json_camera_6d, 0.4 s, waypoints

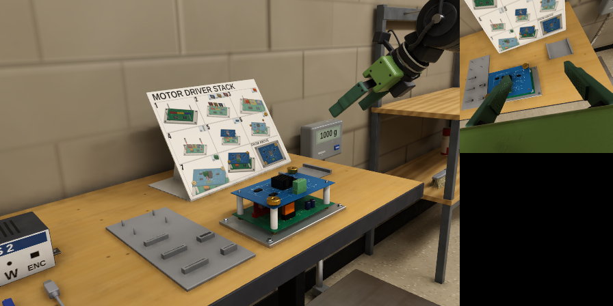R 262 -100 814, -47 49 73, 76 -20 62, 103. Base. Camera 1157, -5 -96 -26
{"arm": {"position": [0.262, -0.100, 0.814], "rotation": [-0.452, -0.848, 0.275, 0.755, -0.201, 0.624], "gripper": 0.103}, "base": [0.000, 0.000, 0.000]}

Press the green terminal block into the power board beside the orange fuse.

{"arm": {"position": [0.265, -0.104, 0.816], "rotation": [-0.453, -0.848, 0.275, 0.757, -0.203, 0.621], "gripper": 0.103}, "base": [0.000, 0.000, 0.000]}
